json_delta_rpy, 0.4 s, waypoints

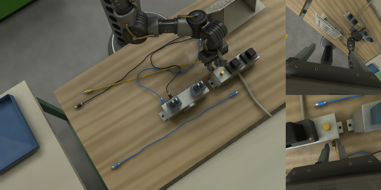R 525 -236 55, 23 -12 -97, -47 -88 0, 26. L 457 1 571, 0 0 -100, 0 -100 0, 110. Base. Camera 535 -691 1111, -19 18 -96, 87 48 -8

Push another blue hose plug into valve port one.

{"right": {"position": {"x": -2.1, "y": 0.2, "z": 11.8}, "rotation": {"roll": 0.0, "pitch": 0.0, "yaw": 0.6}}, "left": {"position": {"x": -0.1, "y": -0.4, "z": 0.4}}, "base": {"forward": 0.2, "left": 0.0, "turn_left": 0.0}}
